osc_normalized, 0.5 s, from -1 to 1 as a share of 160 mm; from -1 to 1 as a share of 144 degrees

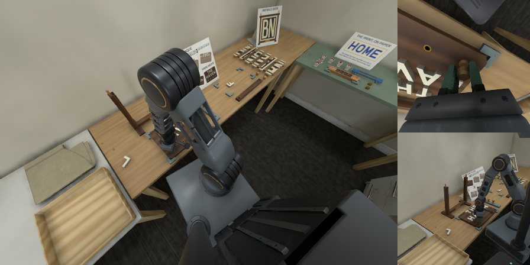R 334 105 805, 0 0 -100, -76 65 0, 24. Base. Head -31 60. Camera -3 132 1497, 43 -26 -87, -52 -86 0

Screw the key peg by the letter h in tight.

[0.002, 0.000, -0.002, 0.001, 0.002, -0.088, 0.16, 0.000, 0.000, 0.000, 0.000, 0.000]
